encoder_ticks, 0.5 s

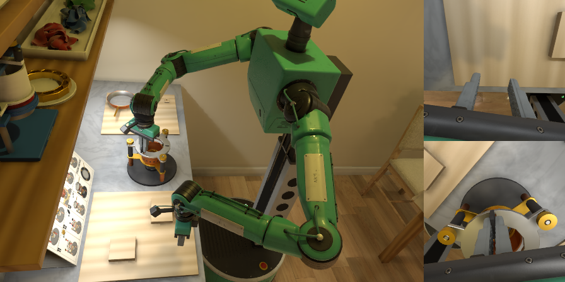R joints 67 10 -78 86 66 -96 18, 571 52 169, 1 0 -100, 82 -58 1, 5. L joints 30 72 -52 115 66 -79 30, 445 409 101, 0 0 -100, -17 -99 0, 42. Torso joints 802. Base. Camera 562 965 1015, -21 -73 -65, -98 15 14
2808,2157,1162,3026,2797,961,2252,5,2394,2864,1456,3362,2803,1144,2394,42,802,0,0,2048

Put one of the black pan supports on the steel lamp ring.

2806,2154,1161,3020,2799,959,2253,0,2394,2864,1456,3362,2803,1144,2394,42,802,0,0,2048
